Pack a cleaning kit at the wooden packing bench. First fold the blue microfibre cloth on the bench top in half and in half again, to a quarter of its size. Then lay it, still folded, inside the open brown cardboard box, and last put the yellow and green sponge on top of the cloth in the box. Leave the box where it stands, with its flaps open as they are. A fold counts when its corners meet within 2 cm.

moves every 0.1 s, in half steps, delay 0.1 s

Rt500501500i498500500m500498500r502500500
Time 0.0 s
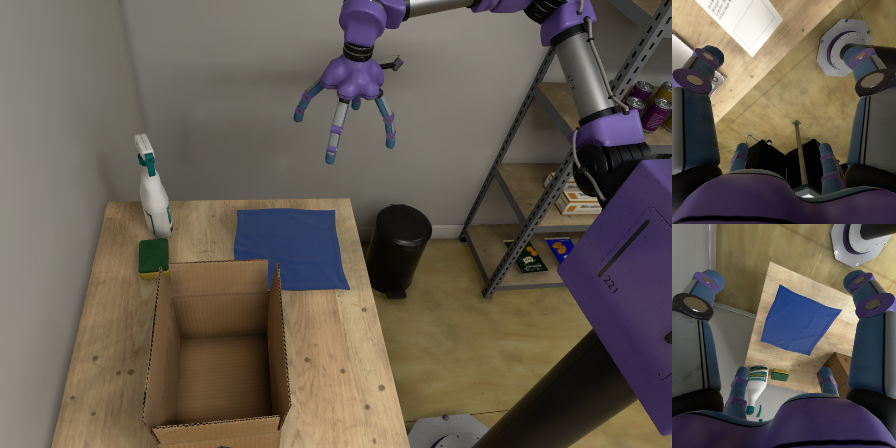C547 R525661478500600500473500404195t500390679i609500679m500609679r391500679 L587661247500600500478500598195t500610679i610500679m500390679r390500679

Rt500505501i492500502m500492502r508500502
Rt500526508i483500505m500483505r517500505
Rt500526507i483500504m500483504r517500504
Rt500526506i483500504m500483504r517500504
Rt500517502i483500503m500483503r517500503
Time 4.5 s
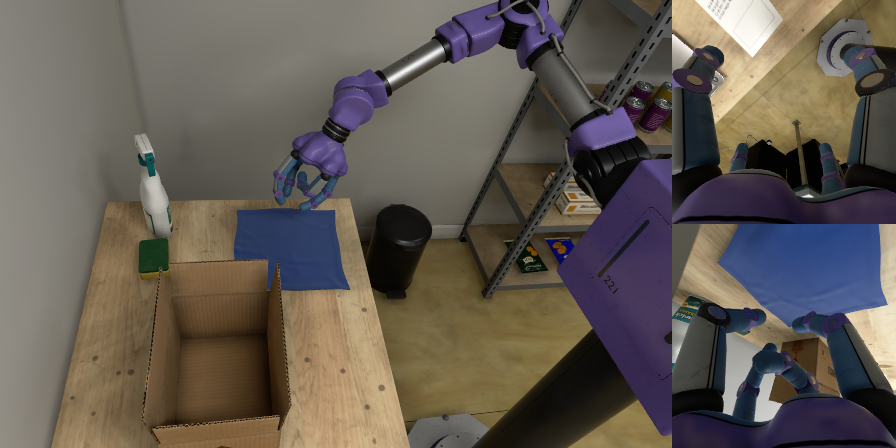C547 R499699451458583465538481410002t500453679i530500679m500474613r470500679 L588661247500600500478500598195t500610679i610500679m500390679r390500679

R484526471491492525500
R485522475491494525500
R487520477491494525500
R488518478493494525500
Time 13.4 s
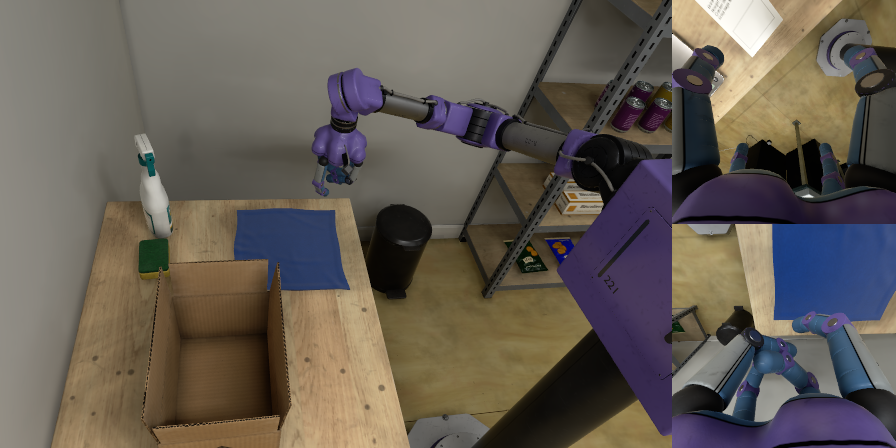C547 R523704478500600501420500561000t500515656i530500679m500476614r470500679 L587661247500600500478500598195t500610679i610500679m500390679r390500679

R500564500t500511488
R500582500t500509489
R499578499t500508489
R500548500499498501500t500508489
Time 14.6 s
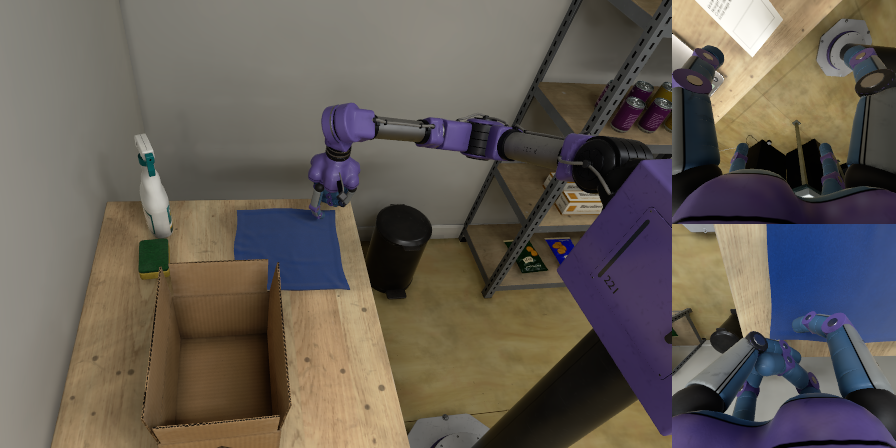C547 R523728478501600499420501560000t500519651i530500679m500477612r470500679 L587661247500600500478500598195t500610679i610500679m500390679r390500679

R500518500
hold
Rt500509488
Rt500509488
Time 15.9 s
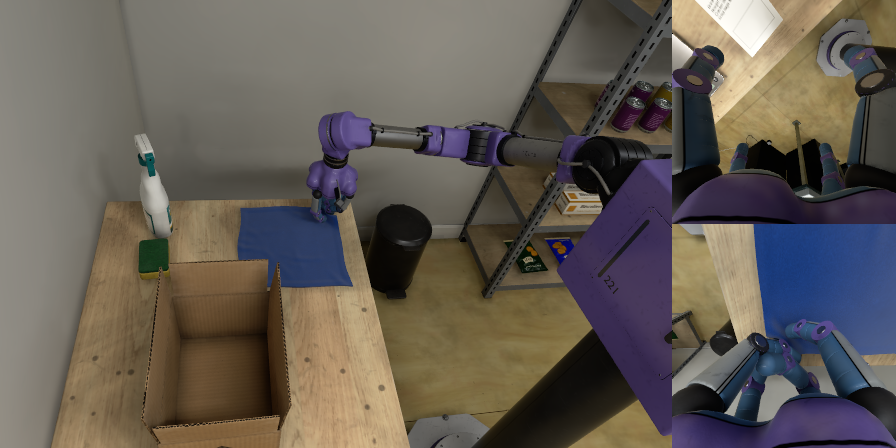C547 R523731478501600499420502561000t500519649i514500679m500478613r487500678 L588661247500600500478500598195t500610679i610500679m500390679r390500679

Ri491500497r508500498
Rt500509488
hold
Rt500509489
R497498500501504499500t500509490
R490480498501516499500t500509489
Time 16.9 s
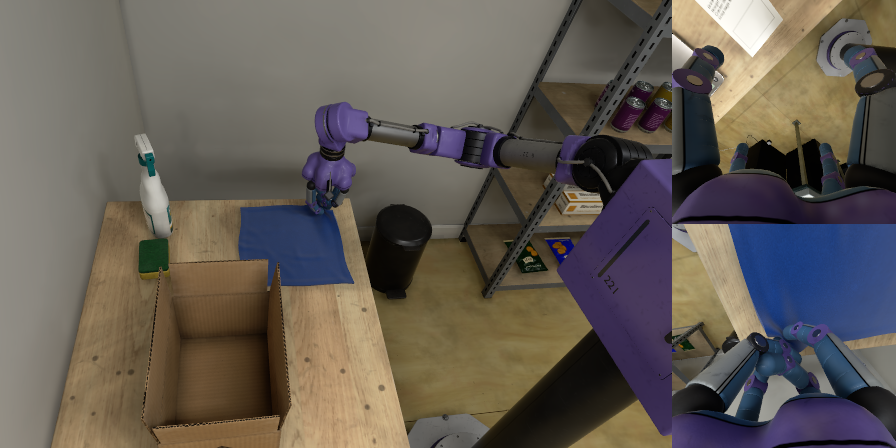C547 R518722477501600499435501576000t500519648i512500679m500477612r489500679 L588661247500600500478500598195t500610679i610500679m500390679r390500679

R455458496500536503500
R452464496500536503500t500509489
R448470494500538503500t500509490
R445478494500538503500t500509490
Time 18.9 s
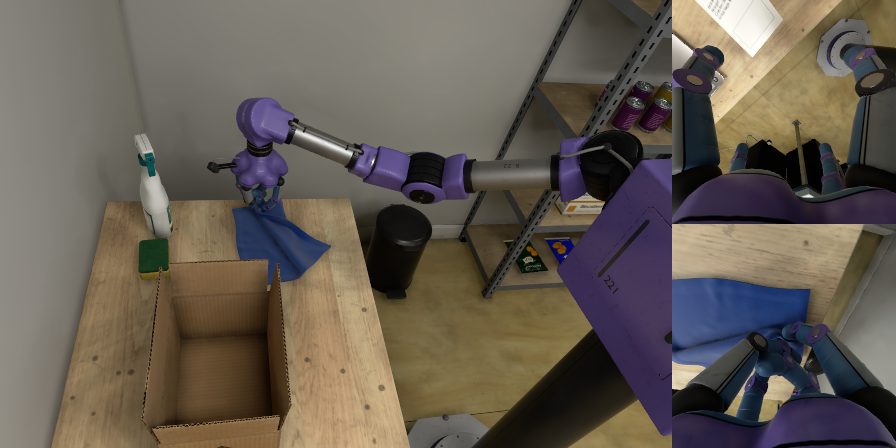C547 R477724474500600499542501591000t500519648i512498679m500477612r490502678 L588661247500600500478500598195t500610679i610500679m500390679r390500679

R489500500t500509490
R473500498t500509490
R475500496
Rt500508489
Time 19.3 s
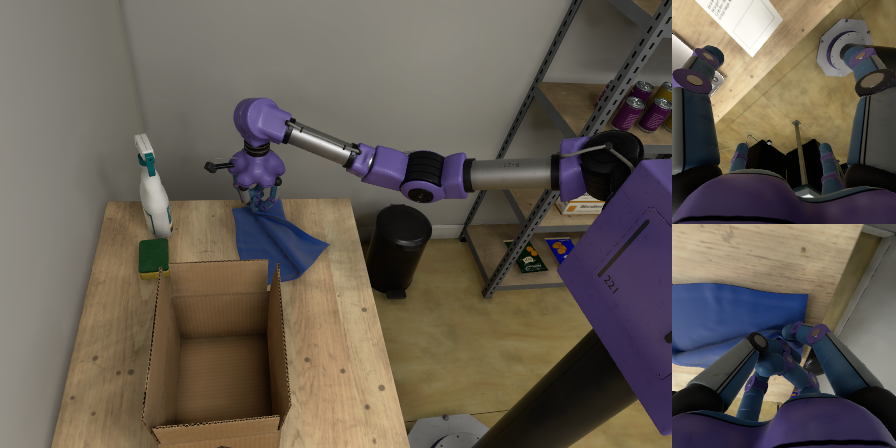C547 R474725473500600499542501591000t500519649i512498679m500477612r490502678 L587661247500600500478500598195t500610679i610500679m500390679r390500679

hold
Rt500508489
Rt500509488
R493498501
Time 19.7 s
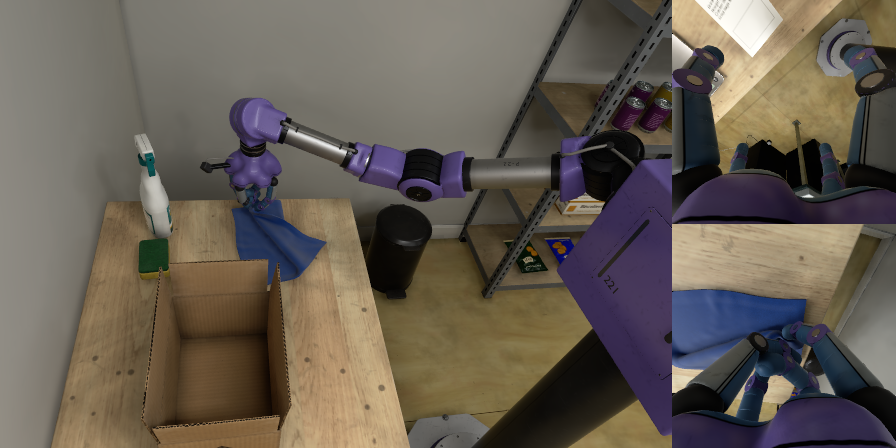C547 R474725473500600499542501591000t500519648i512498679m500477612r490502678 L587661247500600500478500598195t500610679i610500679m500390679r390500679

R487500501t500509489
R489500500t500509490
Rt500509490
hold
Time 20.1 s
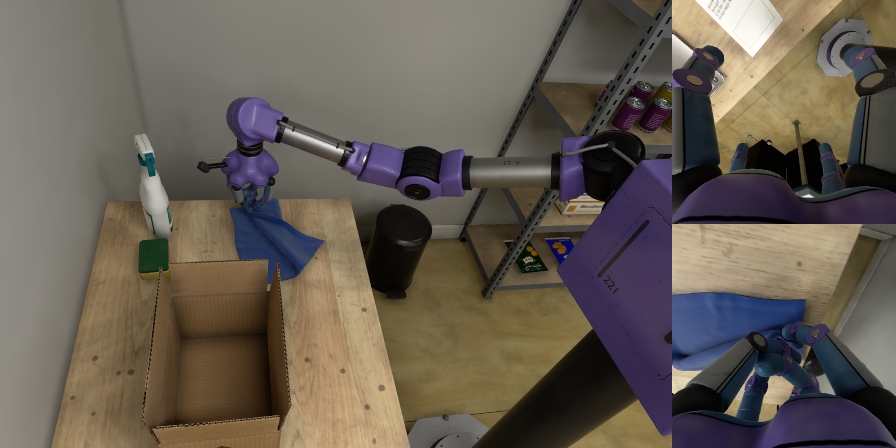C547 R472725473500600499542501591000t500519649i512498679m500477612r490502678 L587661247500600500478500598195t500610679i610500679m500390679r390500679

Rt500508489
Ri505502500r494498501
Rt500508489i507502501r493498501
Rt500508489r493498501
Ri507500501r493499501
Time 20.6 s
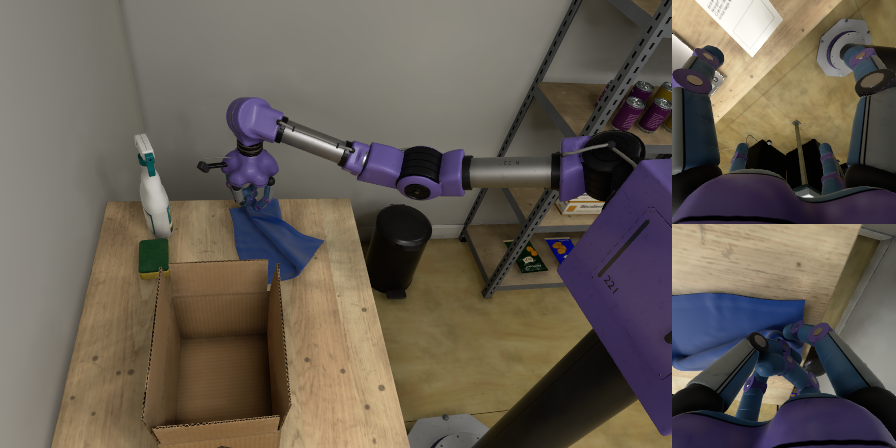C547 R472725474500600499542501591000t500520648i516500679m500477612r485500679 L588661247500600500478500598195t500610679i610500679m500390679r390500679

Rt500509489i507500500r493500500
Rt500509490i507500500r493500500
Rt500509490i507500500r493500500
Ri507500500r493500500
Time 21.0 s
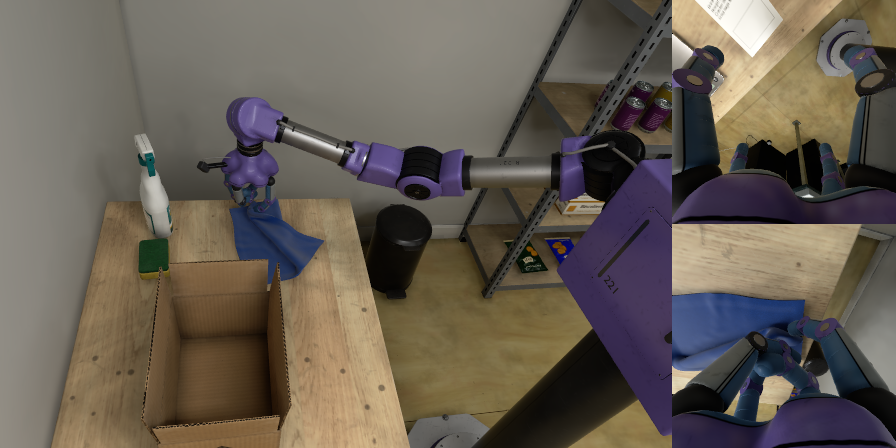C547 R472725474500600499542501591000t500519649i523500679m500477612r477500679 L587661247500600500478500598195t500610679i610500679m500390679r390500679

Rt500508489r494500500
hold
Rt500508489
Rt500508489
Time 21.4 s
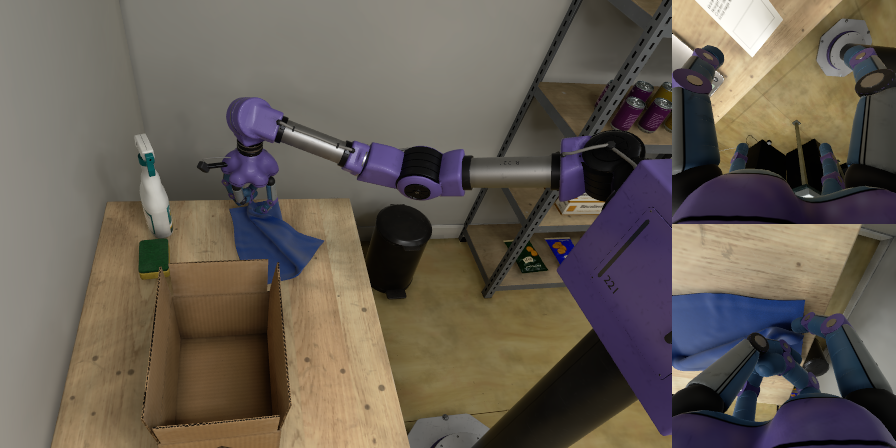C547 R472725474500600499542501591000t500520647i529500679m500477612r471500679 L587661247500600500478500598195t500610679i610500679m500390679r390500679

Rt500509488
hold
R500490500t500509489
R499466499501502499500
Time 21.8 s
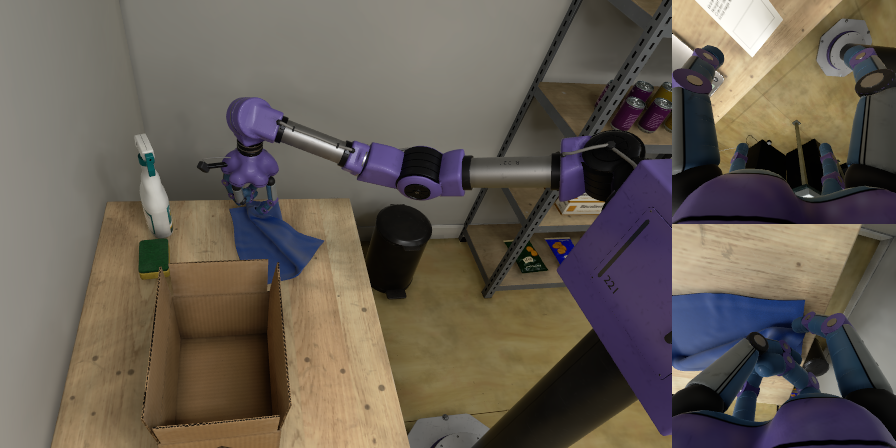C547 R472724474500600499542501591000t500520648i529500679m500477611r471500679 L587661247500600500478500598195t500610679i610500679m500390679r390500679

R501456499501498499500t500509490
R507470496500482500500t500509490
R511490498497468500500t500509491
R512498495496464501500
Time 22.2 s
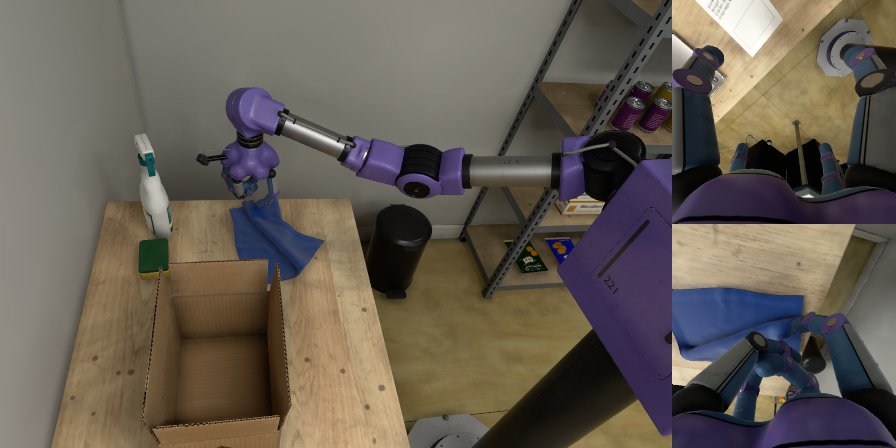C547 R473718473500600500535500594000t500519651i529500679m500476611r470500679 L588661247500600500478500598195t500610679i610500679m500390679r390500679

R513498493496464501500
R513496493496462501500
R514496495496462501500t500509489
R514496495497464503500t500509489
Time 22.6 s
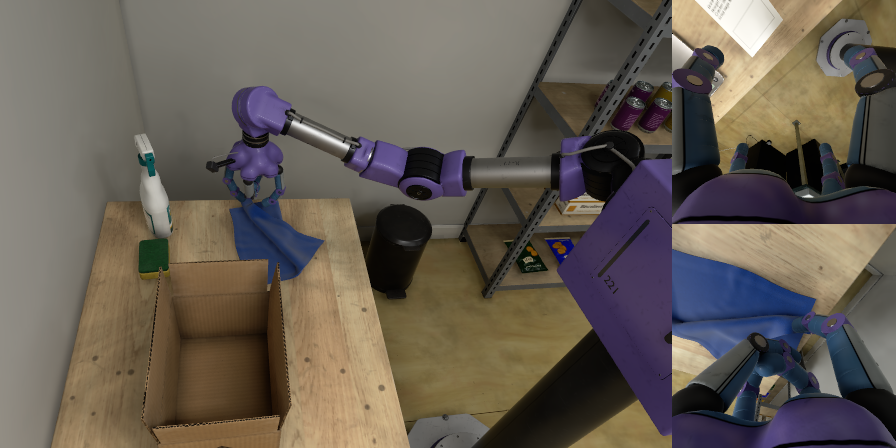C547 R475717472499600497507503600000t500519650i529500679m500477612r470500679 L587661247500600500478500598195t500610679i610500679m500390679r390500679

R514498495499464501500
R513498493496464501500
R513498493496462501500
R513496493497462503500
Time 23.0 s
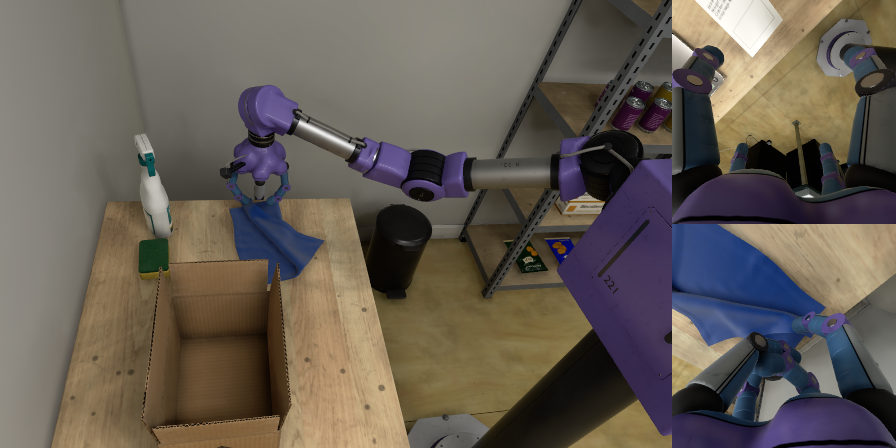C547 R478716470498600494480505598000t500519651i529500679m500477611r470500679 L587661247500600500478500598195t500610679i610500679m500390679r390500679

R513496493497464503500
R514496495497464503500
R514496495497464503500
R513498493497464503500t500509488
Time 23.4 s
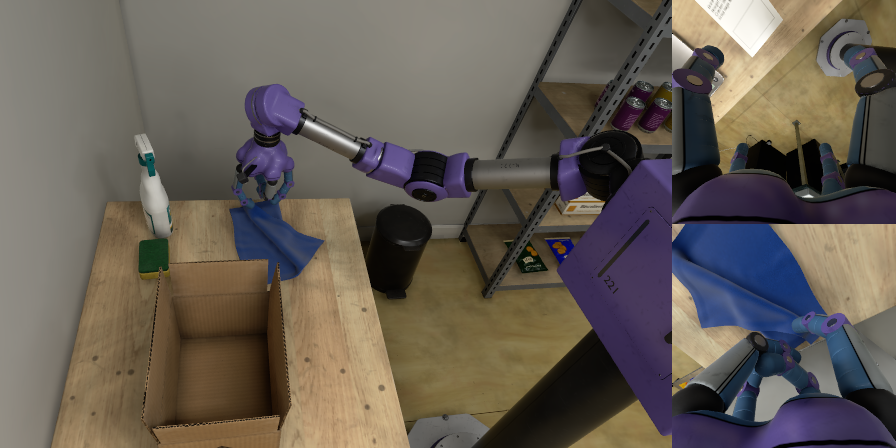C547 R481715469497600492454506589000t500519650i529500679m500477612r470500679 L587661247500600500478500598195t500610679i610500679m500390679r390500679

R513496493496464504500
R514496495496464504500
R514496495497462503500
R514498492497462503500
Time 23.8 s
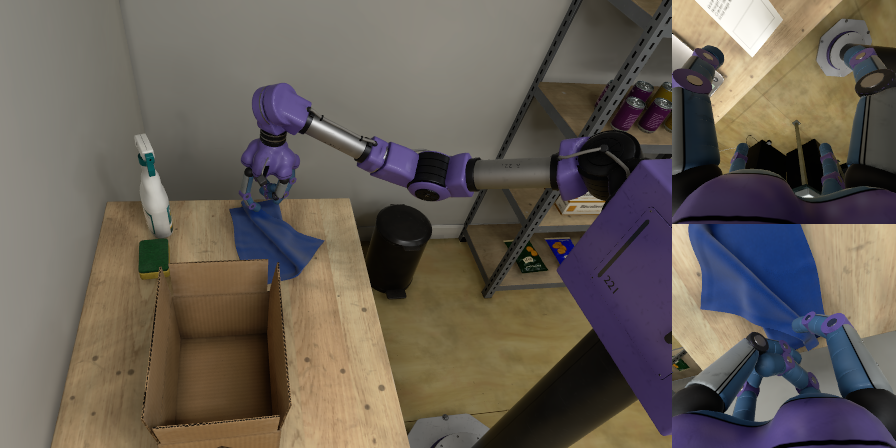C547 R484715467496599489432506573000t500519649i529500679m500477611r470500679 L588661247500600500478500598195t500610679i610500679m500390679r390500679

R514498492497464506500t500509490
R514496495497464506500
R514494495497464506500
R514496495496464504500
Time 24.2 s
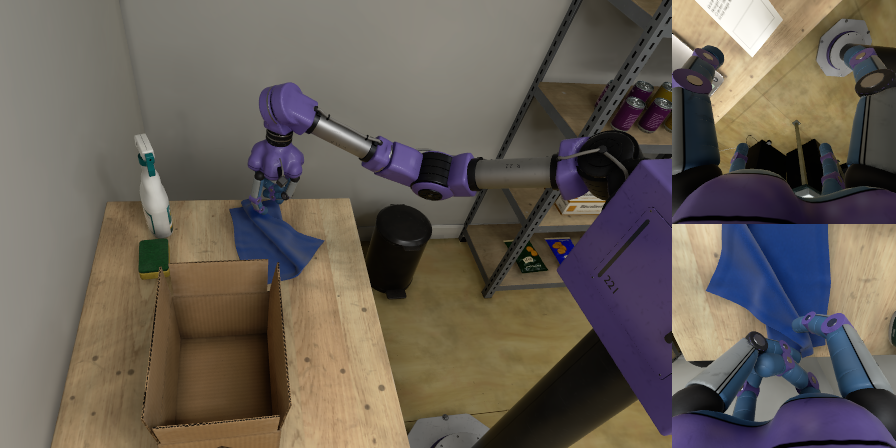C547 R487714466496599486414503551000t500519651i529500679m500477611r470500679 L587661247500600500478500598195t500610679i610500679m500390679r390500679

R514498495496464504500t500509488
R513496493497464506500
R514496492497464506500
R516496493497464506500
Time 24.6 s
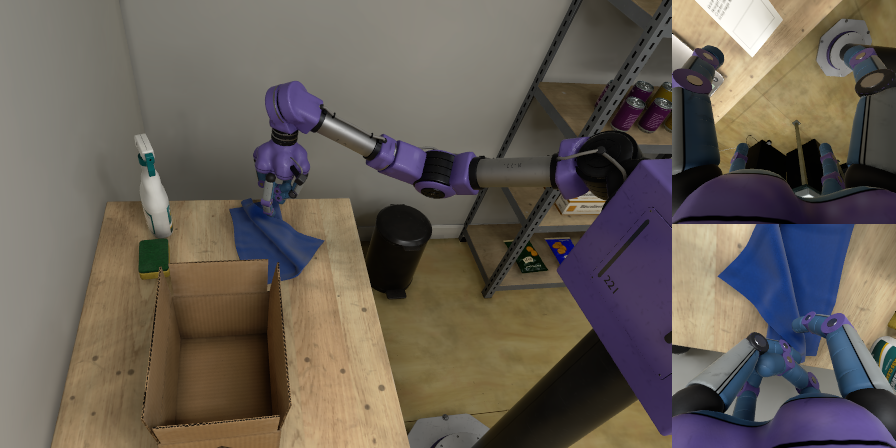C547 R490713464496598483404500527000t500519649i529500679m500477611r470500679 L587661247500600500478500598195t500610679i610500679m500390679r390500679

R514498495497464506500
R514498495497464506500t500509490
R513496493497462506500
R514496492497462506500t500509489
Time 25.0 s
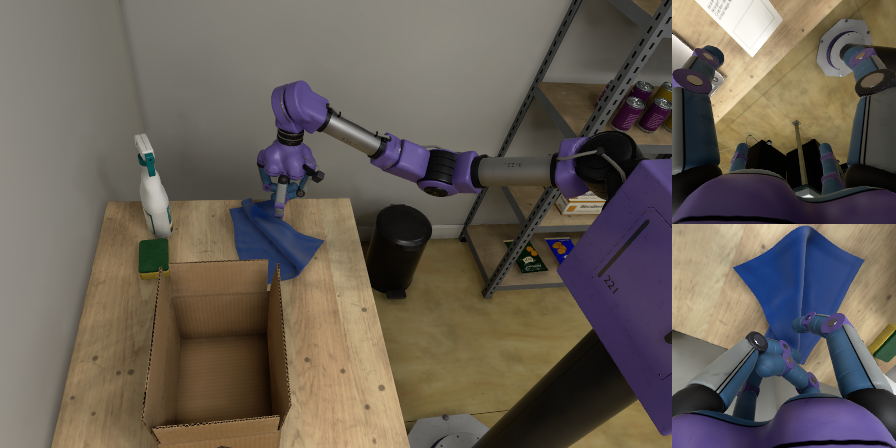C547 R493712463496598480400496500000t500519651i529500679m500476611r470500679 L587661247500600500478500598195t500610679i610500679m500390679r390500679

R516498493497464506500
R514498495497464506500t500509488
R514496495497464506500
R513496493496464507500t500509488
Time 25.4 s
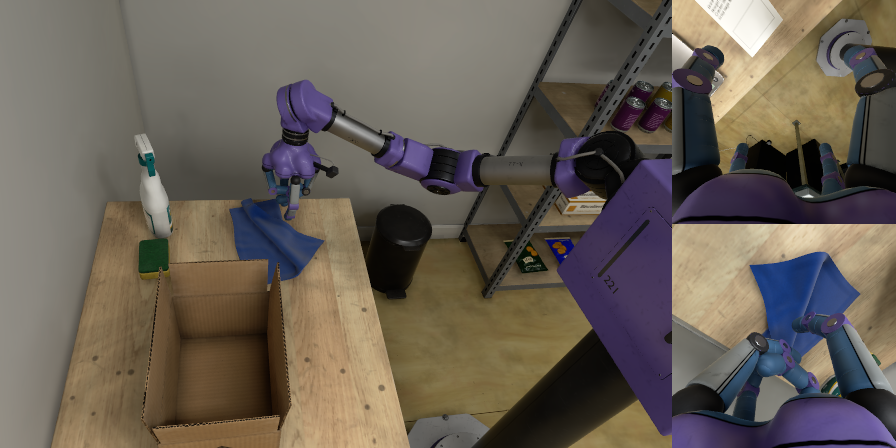C547 R496711461497597478404491473000t500519649i529500679m500477611r470500679 L588661247500600500478500598195t500610679i610500679m500390679r390500679

R514496492496464507500
R516498493497464506500t500509489
R514498495498464507500t500509490
R513498493497464508500
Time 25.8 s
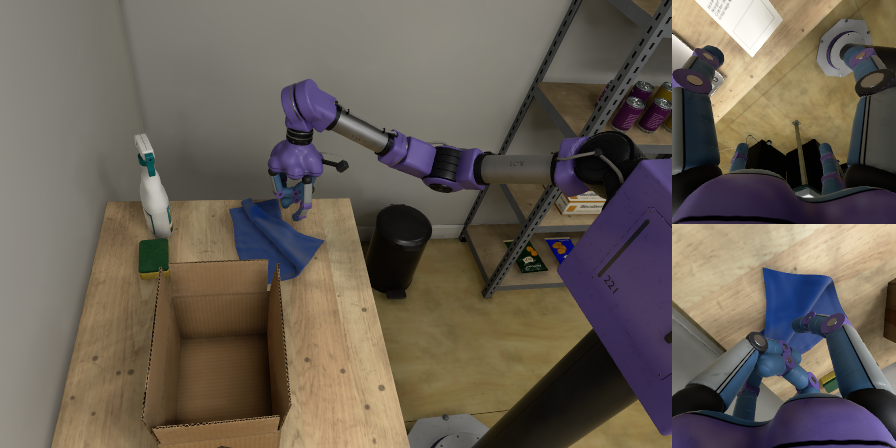C547 R500711460499597475416486448000t500519650i529500679m500476611r470500679 L587661247500600500478500598195t500610679i610500679m500390679r390500679

R513498493497464508500t500509489
R513498493496464507500
R514498495496464507500t500509488
R516500493498464507500
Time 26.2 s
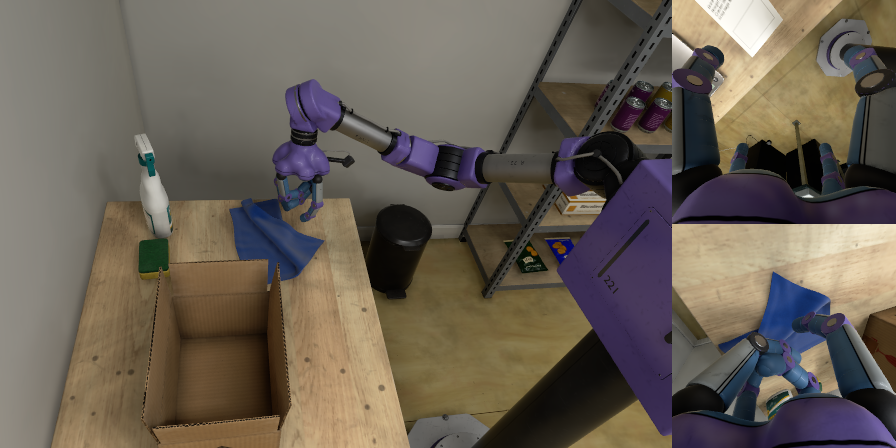C547 R503710458500596472433479428000t500519650i529500679m500477611r470500679 L587661247500600500478500598195t500610679i610500679m500390679r390500679

R514500492498464507500
R513500493497464508500
R514500495497464508500
R514502495498464507500t500509490
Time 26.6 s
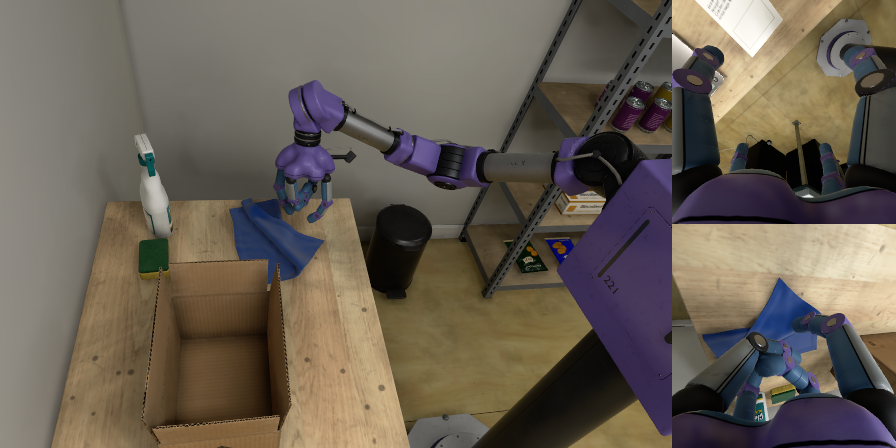C547 R506710457502596471456475414000t500519649i529500679m500477611r470500679 L587661247500600500478500598195t500610679i610500679m500390679r390500679

R513502493498464507500
R513504493498464507500
R513506493500464508500
R513508493500464508500t500509488
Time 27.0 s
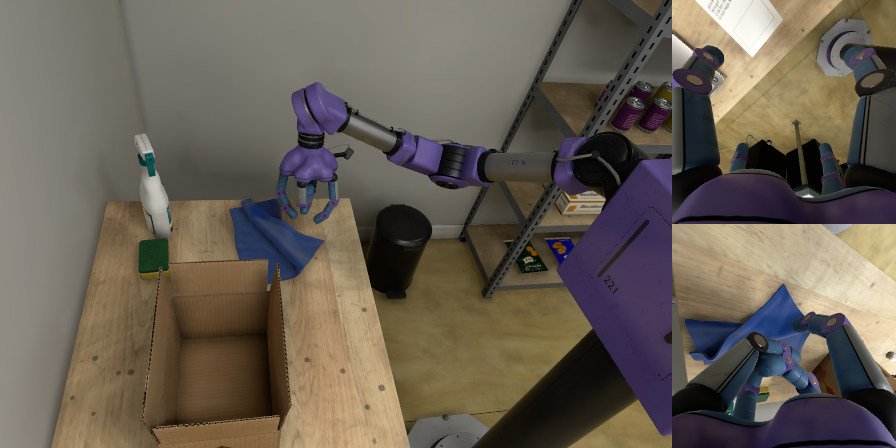C547 R509711455504596471482472406000t500519650i529500679m500477611r470500679 L588661247500600500478500598195t500610679i610500679m500390679r390500679

R512510492500464508500
R512510495500464508500
R510514493503464509500
R510520493504464507500
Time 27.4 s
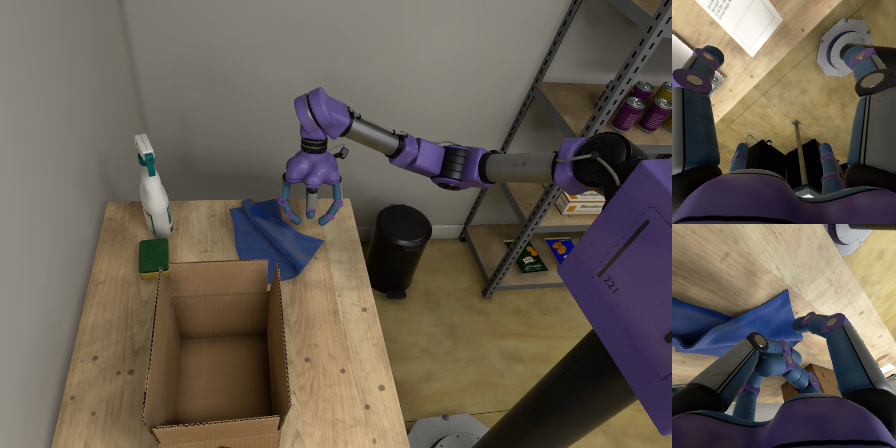C547 R511713454505596472510472405000t500519649i529500679m500477611r470500679 L587661247500600500478500598195t500610679i610500679m500390679r390500679

R510528493508466506500t500509490
R509538492511466506500
R506538492511472503500
R504524496507484502500
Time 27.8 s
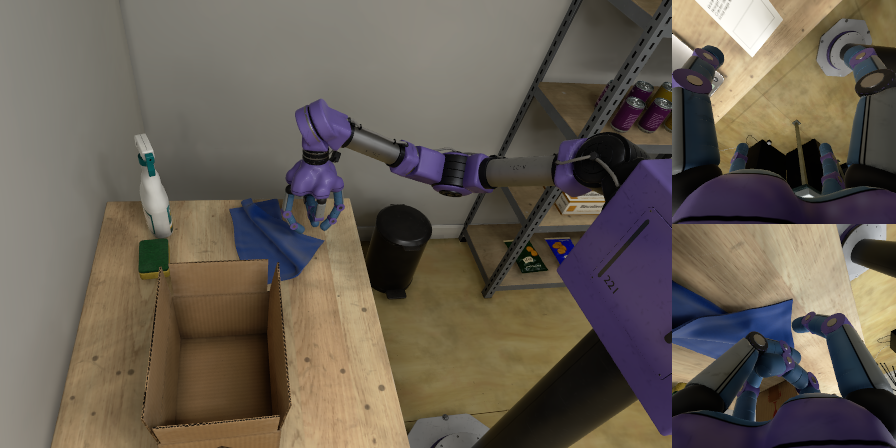C547 R513719453507598480535479409000t500519651i529500679m500477611r470500679 L588661247500600500478500598195t500610679i610500679m500390679r390500679

Rt500509488
hold
hold
R500524503508500503500
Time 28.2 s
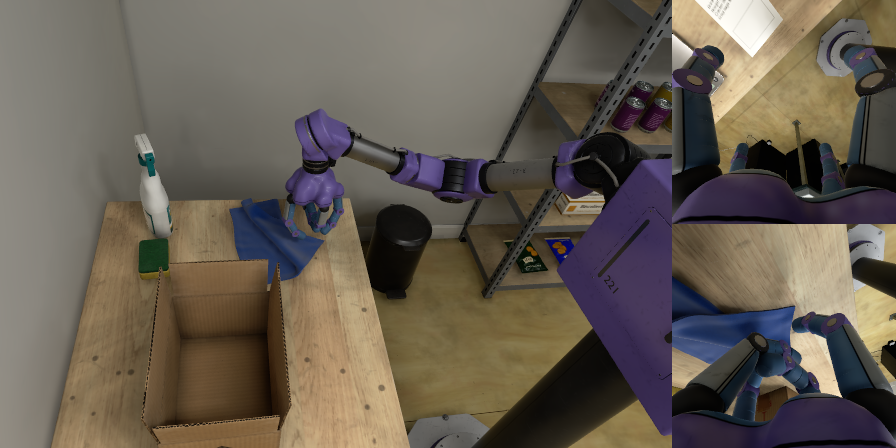C547 R514721453507598482539481410000t500520649i529500679m500477611r470500679 L587661247500600500478500598195t500610679i610500679m500390679r390500679

R500548506517500506500
R501550501518500508500t500509490
R501534499515500508500
R501518499510500505500t500509489
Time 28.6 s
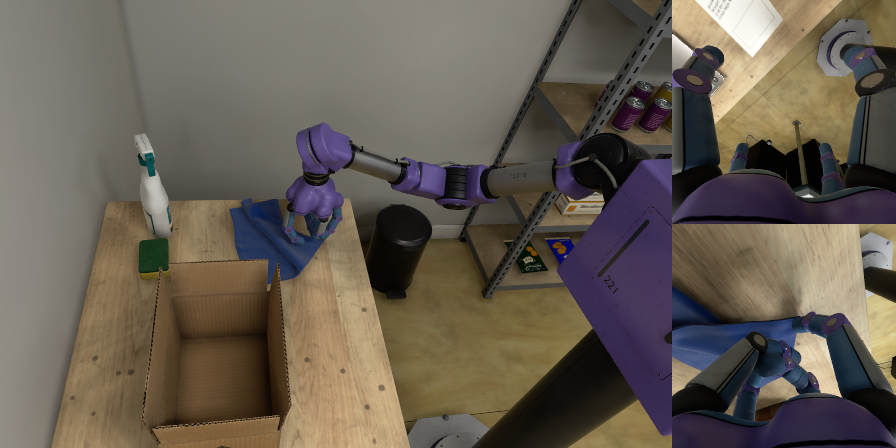C547 R514730454503600492540492409000t500519651i529500679m500476611r470500679 L587661247500600500478500598195t500610679i610500679m500390679r390500679

hold
R500504500t500509488i501500500
hold
Ri493500500r507500500
